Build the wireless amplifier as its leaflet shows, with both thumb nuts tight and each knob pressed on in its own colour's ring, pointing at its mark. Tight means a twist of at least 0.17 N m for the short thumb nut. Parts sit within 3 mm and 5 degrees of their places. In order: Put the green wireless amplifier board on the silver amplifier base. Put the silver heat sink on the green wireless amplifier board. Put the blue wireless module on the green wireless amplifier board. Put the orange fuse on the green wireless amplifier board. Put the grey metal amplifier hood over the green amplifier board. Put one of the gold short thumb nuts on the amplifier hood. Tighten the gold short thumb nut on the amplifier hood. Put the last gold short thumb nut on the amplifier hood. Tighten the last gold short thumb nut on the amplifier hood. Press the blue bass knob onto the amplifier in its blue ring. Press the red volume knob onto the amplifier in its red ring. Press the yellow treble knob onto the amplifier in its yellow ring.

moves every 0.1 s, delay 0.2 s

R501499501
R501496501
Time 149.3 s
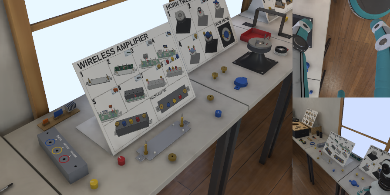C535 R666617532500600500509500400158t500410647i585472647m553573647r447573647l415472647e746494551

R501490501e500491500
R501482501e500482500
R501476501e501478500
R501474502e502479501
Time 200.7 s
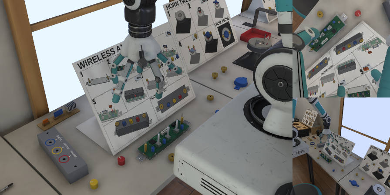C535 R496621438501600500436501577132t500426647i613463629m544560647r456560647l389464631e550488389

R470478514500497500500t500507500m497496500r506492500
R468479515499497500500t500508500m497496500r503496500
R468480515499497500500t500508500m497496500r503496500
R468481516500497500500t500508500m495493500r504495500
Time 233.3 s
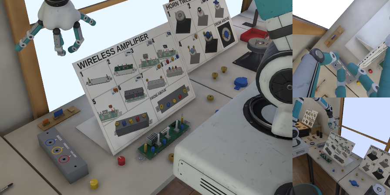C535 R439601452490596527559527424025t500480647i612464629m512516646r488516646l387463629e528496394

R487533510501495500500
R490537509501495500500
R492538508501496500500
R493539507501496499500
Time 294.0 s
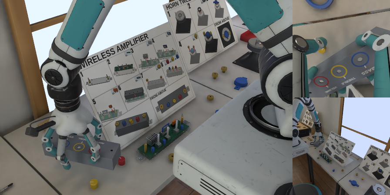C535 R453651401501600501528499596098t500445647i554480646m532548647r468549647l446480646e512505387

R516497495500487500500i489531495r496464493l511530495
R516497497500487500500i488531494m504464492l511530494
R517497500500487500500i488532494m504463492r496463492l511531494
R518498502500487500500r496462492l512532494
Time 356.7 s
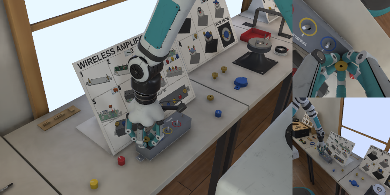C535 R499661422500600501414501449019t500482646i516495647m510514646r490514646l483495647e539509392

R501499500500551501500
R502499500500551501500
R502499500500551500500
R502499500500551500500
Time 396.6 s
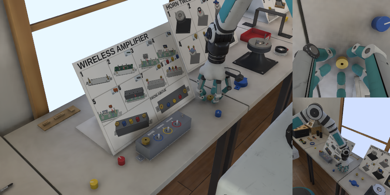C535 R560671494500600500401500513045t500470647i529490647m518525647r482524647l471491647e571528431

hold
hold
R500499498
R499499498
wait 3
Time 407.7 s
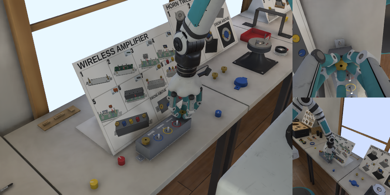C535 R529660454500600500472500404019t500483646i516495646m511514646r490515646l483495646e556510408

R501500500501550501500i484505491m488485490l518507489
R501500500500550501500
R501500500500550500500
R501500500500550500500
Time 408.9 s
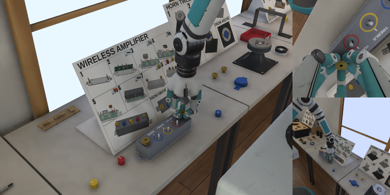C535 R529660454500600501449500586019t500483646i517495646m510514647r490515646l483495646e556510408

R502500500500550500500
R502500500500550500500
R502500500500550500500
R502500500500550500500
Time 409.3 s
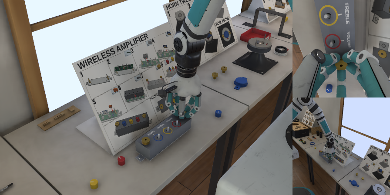C535 R529660454500600500532500595019t500483646i517495646m510514646r490515646l483494646e556510408

R502500500500550501500
R502500500500550501500
R502500500500550500500
R501500499500550500500
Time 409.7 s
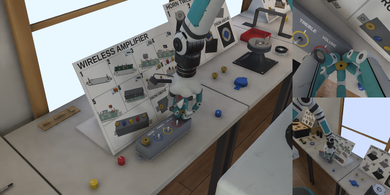C535 R529660454500600500584500554019t500483646i517495646m510514646r490514646l483494646e556510408

R501500499500550500500
R502500500500550500500
R502500500500543500500
R501500500500533500500
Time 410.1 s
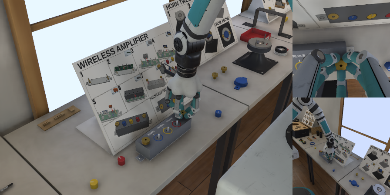C535 R529660454500600500596500470019t500483646i516495646m510514646r490514646l483494646e556510408

R501500500500520500500
hold
hold
Rt500511494i485504491m490487491r507487492l516507490
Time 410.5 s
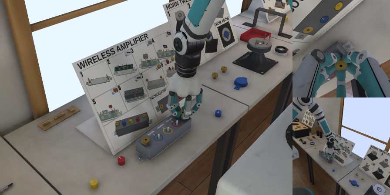C535 R529660454500600500569500428019t500483646i516495646m510514646r489514646l483494646e556510408

Rt500505498i493502497m495494497r503494497l508503496
Rt500499500i500501500m500499500r500499500l500500501
Ri501500500m501500500r500501500l499500500
Rm500500499
Rt500499499i501500499m500501499r500500499l500500499
Rt500498499i502499499m501501499r499501499l499500499
Rt500494500i506498500m504505500r496504500l494498500
Ri506498500m504505500r496505500
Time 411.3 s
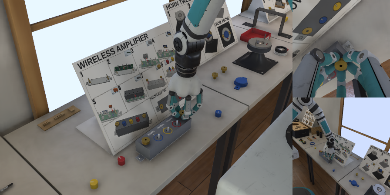C535 R529660454500600500568500427023t500481646i518494646m511515646r488516646l481493647e556510408

R501499499l495499500
Ri502499501r499502501l498500500
R501497500
R501495500
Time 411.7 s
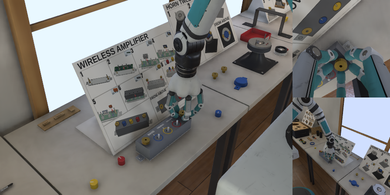C535 R529660454500600500569500427034t500475646i523493646m514520646r485520646l476492647e556510408

R501496499500492500500
R501498499500481500500
R501499500500467500500
R501499500500456500500
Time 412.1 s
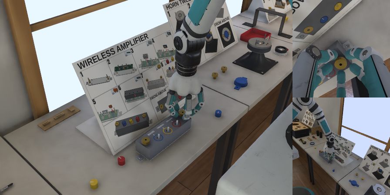C535 R529659454500600500572500431035t500475646i524492647m515521646r485521647l475492647e556510408

R501499499500451500500
R500499499500449500500
R500500500500449500500
R501500500500449500500
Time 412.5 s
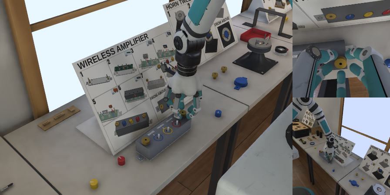C535 R529659454500600500599500485035t500475646i524492647m515521646r485521647l475492647e556509408

R501499500500449500500
R501499499500449500500
R501499499500449500500
R501499500500449500500
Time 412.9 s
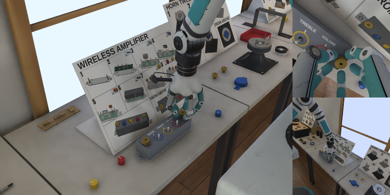C535 R529659454500600500586500552035t500475646i524492647m515521646r485521647l475492647e556509408

R501499500500449500500
R501500500500449500500
R501500500500449500500
R501499499500449499500
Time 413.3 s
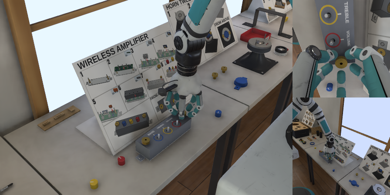C535 R529659454500600500514500599035t500475646i524492647m515521646r485521647l475492647e556509408

R501499499500449499500
R500499499500449500500
R501499500500449500500
R501499500500449500500
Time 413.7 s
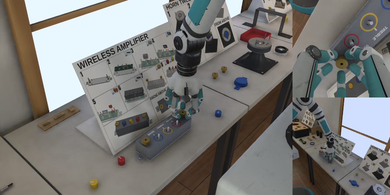C535 R529659454501600500440500580035t500475646i524492647m515521646r485521647l475492647e556509408

R501500500500449500500
R501500500500449500500
R501499500500450500500
R500499499500450500500
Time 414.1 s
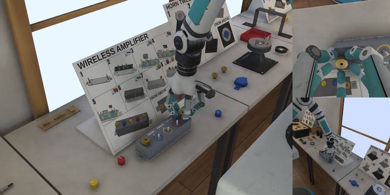C535 R529659454500600500401500513035t500475646i524492647m515521646r485521647l475492647e556509408

R500499499501449500500
R501499500501449500500
R501499500500449500500
R501499500500454499500
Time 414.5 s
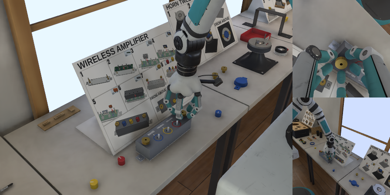C535 R529659454500600500415500448035t500475646i524492647m515521646r485521647l475492647e556509408

R501499499500464500500
R501500499500478500500
R501502500500491500500
R501503500
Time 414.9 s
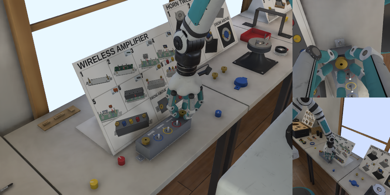C535 R529659454500600500476500403035t500475646i524492647m515521646r485521647l475492647e556509408

R501502500
R501501499
hold
R501500500
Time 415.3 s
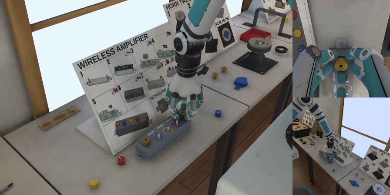C535 R529660454500600500484500401035t500475646i524492647m515521646r485521647l475492647e556510408

Rt500501501i498501500r502498500l501500500
Rt500504501i495502500m498497501r503495500l505501500
Ri494502499
Rt500506499i494502499m497496500r504495499l505502500
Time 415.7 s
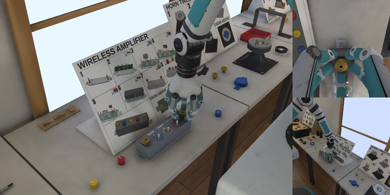C535 R529661454500600500484500401034t500475647i523492647m515521646r485520647l476492647e556510409

Rt500506500i495502500m497495500r504495500l505502500
Rt500505500i496501500m497495500r502497500l505502500
Rt500505500i495501500m497496500r500500499l503501500
Rt500503498i496501498m497497498r504495497l504501498
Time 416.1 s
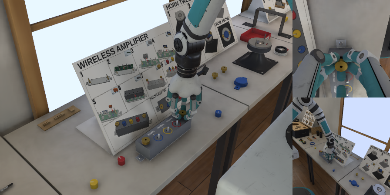C535 R529661454500600500484500401023t500482647i517494647m512516647r488516648l481494647e556510409

Rt500508495i490503494m493491494r508489493l511504494
Rt500512493i484505490m490486490r512484490l517506490
Rt500510495i488504493m492489492r510487492l514505492
Rt500509495
Rm492490493
Rr509487492l512505493
hold
R501499499500501500500
R501499499500511500500
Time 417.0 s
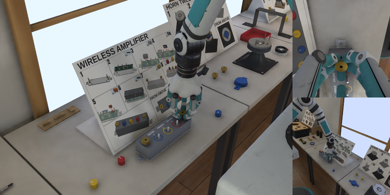C535 R529661454500600500484500401020t500483646i516495646m511515646r489515647l483494647e556510409

R501499499500524500500
R501499499500537500500
R501499499500546500500t500510495i488506493m491489493r509486492l513506492
R501499500500550500500t500511494i486507491m490488491r509484490l515506491
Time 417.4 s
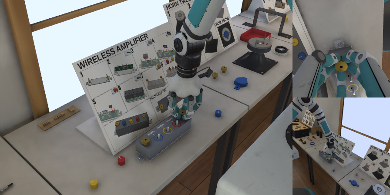C535 R529661454500600500466500406020t500483646i516494646m511514646r489515647l483494647e556510409

R500498500500551500500t500513493i483508489m489486489r511482488l518507489
R500498500500551500500
R500499500501551501500
R500498500501552501500m488486490r511483489
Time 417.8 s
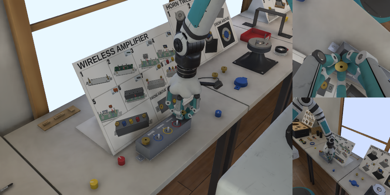C535 R529661454500600500407501463019t500484646i516495646m511514646r489515647l483494646e555510409

R501498500500552500500
R501498501500551500500
R501498501500551501500
R501498501500551501500r510482489l517507490
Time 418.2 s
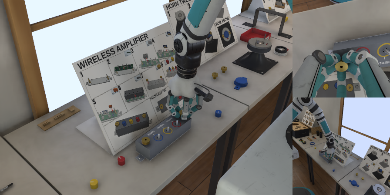C535 R529661454501600501408500540019t500484646i516495646m511515646r490515647l483494646e555510408

R501498501500551500500
R501498501500552500500
R501498501500552501500
R502498501500551501500
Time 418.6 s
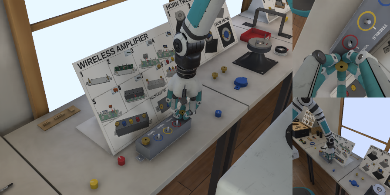C535 R529661454501600500464500593019t500484646i516495646m511515646r490515647l484494646e555510409

R502498501500551500500
R502498501500551500500
R502498501500551500500
R502498500500552500500i483509489r509482489
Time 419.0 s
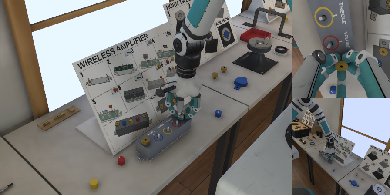C535 R529661454500600500531500595019t500484646i516494646m511515646r490515647l484494646e555510409

R502499500501552500500
R502499500501551500500
R503498500500551500500
R503498500500551501500
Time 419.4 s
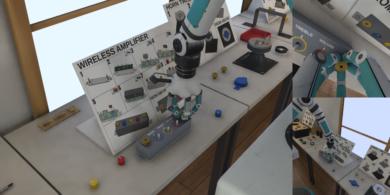C535 R529661454500600500590500544019t500484646i516495646m511515646r489515647l483494646e555510409

R502499499500551501500
R502498499500551500500
R502498499500543500500
R502498499500532500500m490485490l517509489
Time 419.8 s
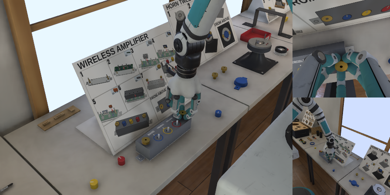C535 R529661454499600500591501459019t500484646i516495646m510515646r489515647l483494647e556510409

R502498499500519500500
R502498499500507500500
hold
hold
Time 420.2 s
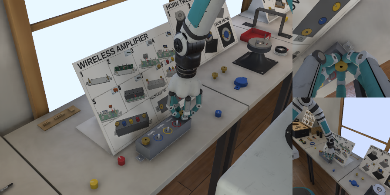C535 R529661454499600501567501425019t500484646i516495646m511514646r489515647l483494647e556510409

Rt500508496i490505494m493491495r506489494l510506494
Rt500501499i498501499m499498499r501498499l502501499
Rt500499500i501500500m500501500r500501500l499500500
hold
R501499499t500500499i501500499m501501499r500500499
Rt500500499r499501499l500500499
Rt500497499i504499499m503503499r497503499l497499499
Rt500493500i507498500m504505500r496505500l493499499
Rt500493500m503504501r497504500
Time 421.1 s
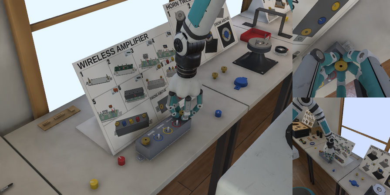C535 R529661454499600501567501425024t500481647i518494646m512516646r488516647l481493647e556510408

Rt500496500i504499501m501503501r499502500l497500500
R501498500
R501496500t500501500
R501495500500496500500
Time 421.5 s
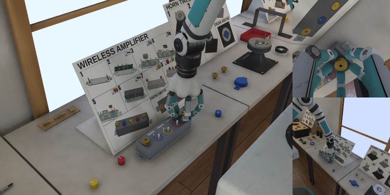C535 R529661454500600501567501425035t500474646i524492646m515520646r485520647l475492646e556510408

R501497499500485500500
R501499499500473500500
R501499500500460500500
R501499500500452500500
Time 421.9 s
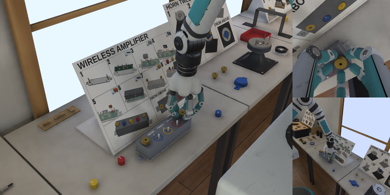C535 R529659454500600501578501437035t500475646i525492647m515521646r485520647l476492646e556510408

R501499500500449500500
R500500500500449500500
R500500500500449500500
R501499499500449500500
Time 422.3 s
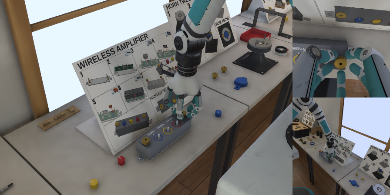C535 R529659454500600500600500505035t500475646i525492647m515521646r485520647l476492646e556510408

R501499499500449500500
R501499500500449500500
R501499500500448500500
R501499499500448500500
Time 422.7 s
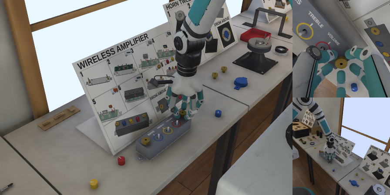C535 R529659454500600500567500574035t500475646i525492647m515521646r485520647l476492646e556510408

R501499499500449500500
R501499500500449500500
R501499500500449500500
R501500500501449500500
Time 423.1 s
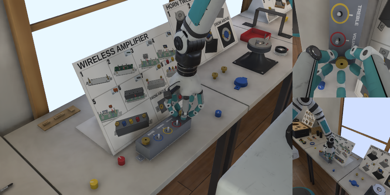C535 R530659454500600500494500600035t500475646i525492647m515521646r485520647l476492646e556510408

R501499500501449500500
R501499499500449499500
R501499499500449499500
R500500499500449500500
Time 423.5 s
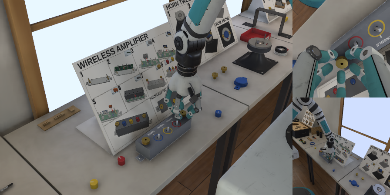C535 R530659454500600501425500566035t500475646i525492647m515521646r485520647l476492646e556509408

R500499500500449500500
R501499500500449500500
R501499500500449500500
R501499499500449500500
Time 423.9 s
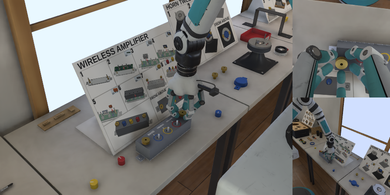C535 R529659454500600501400500493035t500475646i525492647m515521646r485520647l476492646e556510408

R501499499500449500500
R501499500500448500500
R501500500501451500500
R501500499501460500500
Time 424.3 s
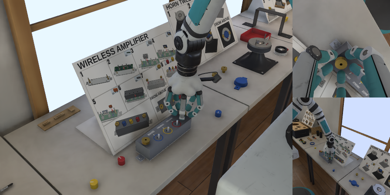C535 R529659454500600500428500431035t500475646i525492647m515521646r485520647l476492646e556510408

R501499499500472500500
R501500500500486500500
R501502500500496500500
R500503500
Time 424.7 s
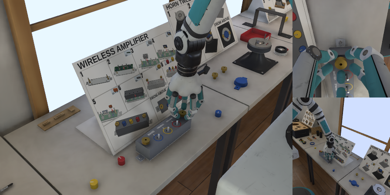C535 R529659454500600501483501402035t500475646i525492647m515521646r485520647l476492646e556510408

R500502500500500500500
R501501499
hold
hold
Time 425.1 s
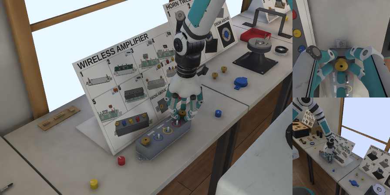C535 R529661454500600501484501401035t500475646i525492647m515521646r485520647l476492646e556510409

Rt500502500i498501500m499498500r501499500l501500500
Rt500504500i495502500m497496500r503496500l504501500
Rt500504500
Rt500505500i495502500m497496500r503496500l504501500
Rt500504500i495502500m497496500r503496500l504501500
Rt500504500i495502500m497496500r503496500l504501500
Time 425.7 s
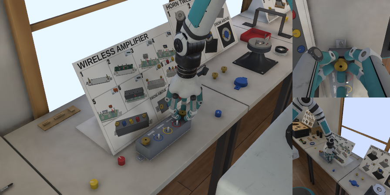C535 R529661454500600501484501401028t500478646i521493647m513518647r487518647l478493646e556510409

Rt500499500i494502500m497496500r501500500l504501500
Rt500501500i498500499m499498499r502498499l501500500
Rt500506497i491502495m495493495r506492495l507503496
Rt500512494i485505490m491487491r510486491l514505492
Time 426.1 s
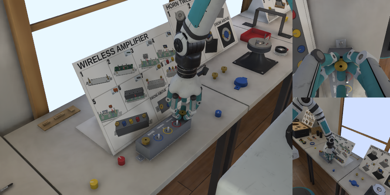C535 R529661454500600501484501401022t500480647i517495648m511515648r488516648l481494647e556510409

Rt500510495i487505492m492489492r509488492l513504493
Rm492490493
Ri488504493
hold
Ri487504493r510489492l513504493
R500499500500503500500i487504492m491489493r510488492
R500499500500513500500t500510495i486504492l514504492
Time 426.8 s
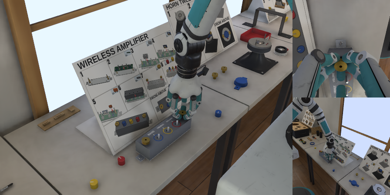C535 R529661454500600501484500401019t500482646i516495646m510514646r489515647l482494646e556510409

R501498500500524500500i486505492m491489492
R501498500500537500500i485506491m489488491r510486491
R501499500500547500500t500510494l515503492
R501498500500551500500t500511494m488488490r511485490l516503491
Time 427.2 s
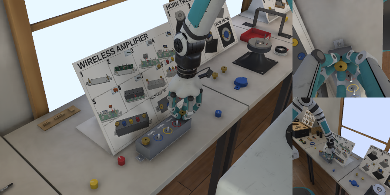C535 R529661454500600500458500409019t500483646i516495646m511513646r490515647l482495646e555511409

R501498500500552500500t500512493i483506489m487486489r512484488l517503490
R501499500501551500500
R501498500501551500500i483506490
R501498501500551501500m487487490r511484489
